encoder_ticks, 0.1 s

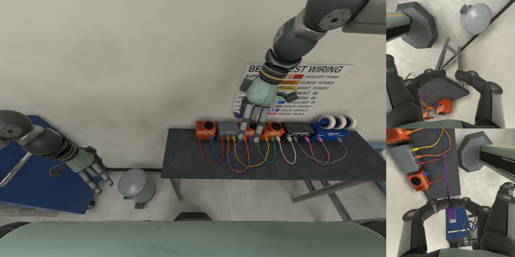R joints 138 45 -114 121 -72 38 -5, 430 -164 383, -4 18 -98, -99 11 6, 0, tips 0 -11 128, 23 97 134, 0 6 130, -23 96 135. L joints 114 94 -119 129 -79 2 -20, 346 395 160, 5 -18 -98, 82 57 -6, 16, tips 0 17 129, 23 -102 129, 0 -16 130, -23 -101 131. Torso joints 842. Base. Head 0 51. Camera 130 3 703, 63 0 -78, 0 -100 0
3614,2557,756,3427,1232,2485,1992,0,0,-11,128,23,97,134,0,6,130,-23,96,135,3344,3115,694,3516,1154,2071,1823,16,0,17,129,23,-102,129,0,-16,130,-23,-101,131,842,0,0,2048,2049,2628

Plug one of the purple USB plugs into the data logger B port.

3615,2564,754,3429,1230,2485,1986,0,0,-9,127,23,101,130,0,2,128,-23,100,131,3344,3112,695,3522,1153,2070,1831,16,0,17,129,23,-102,129,0,-17,130,-23,-103,129,842,0,-11,2048,2050,2627
